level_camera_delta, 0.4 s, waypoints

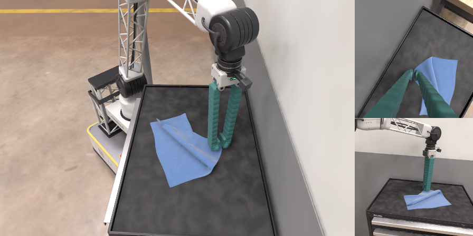R 127 696 603, 0 100 0, -94 0 -34, 8. Camera 1682, -2 69 72, 100 3 0

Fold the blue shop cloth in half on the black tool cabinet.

R500502500500500500495
